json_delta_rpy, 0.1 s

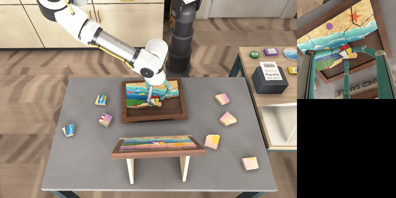R 273 -361 864, 0 0 -100, 100 7 0, 47, tips 0 -30 199, 26 15 200, -26 15 200. Base. Camera 767 -687 1734, -48 29 -83, 53 85 -2

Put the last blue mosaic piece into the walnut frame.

{"arm": {"position": {"x": -1.3, "y": -5.6, "z": 4.8}, "rotation": {"roll": 0.0, "pitch": 0.0, "yaw": -2.2}, "thumb": {"thumb_x": 0.0, "thumb_y": -1.3, "thumb_z": 0.0}}}
